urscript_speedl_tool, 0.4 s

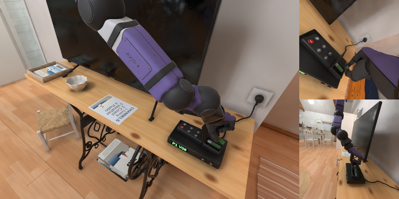R 260 419 358, 26 94 -20, 63 -1 77, 0, tips 13 40 122, 16 64 123, 7 34 75, -8 30 70, -17 31 63. Base. Camera 526, 3 60 80, 100 -6 0

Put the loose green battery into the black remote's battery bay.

speedl(in_tool([0.015, -0.001, 0.032, 0.14, -0.07, 0.16]), a=5)
rq_move(255)
set_thumb([0.000, 0.000, 0.000])
set_index([0.000, 0.000, 0.000])
set_middle([0.000, 0.000, 0.000])
set_ring([0.000, 0.000, 0.000])
set_little([0.000, 0.000, 0.000])
set_base([0.000, 0.000, 0.000])
